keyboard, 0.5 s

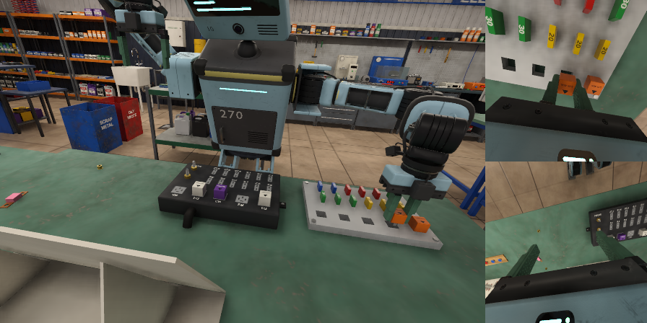R -272 36 673, 0 100 0, 99 0 -17, 110. L 386 324 406, 0 100 0, 99 0 -17, 27. Base. Camera 371, 2 44 90, 100 -6 0

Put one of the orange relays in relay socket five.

L> a35 r64 w5 x27
